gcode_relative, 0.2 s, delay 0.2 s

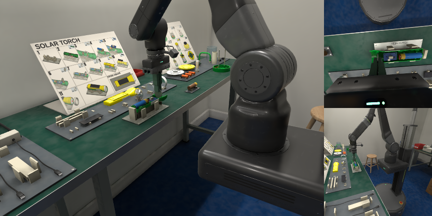R 456 -125 76, 0 0 -100, 7 100 0, 1. Base. Camera -31 561 370, 52 -75 -41, -83 -55 -5

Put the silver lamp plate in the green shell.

G91 G1 X-0.2 Y0.3 Z-1.0 A0.0 B0.0 C0.0 S0.1
